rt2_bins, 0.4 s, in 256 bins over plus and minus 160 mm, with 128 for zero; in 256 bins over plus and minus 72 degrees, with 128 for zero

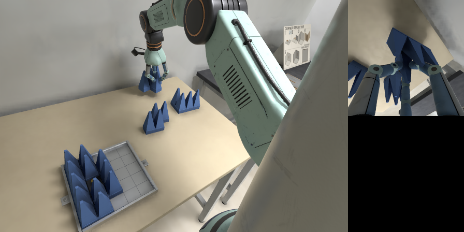R 659 3 106, 7 -15 -99, 40 -90 17, 18, tips 0 -17 146, 15 8 146, -16 8 146. Base. Camera -44 269 538, 66 -37 -65, -38 -92 13

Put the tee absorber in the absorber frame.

0 128 128 141 128 128 128 250 128 128 128 128 128 128 128 128 128 128 128 128
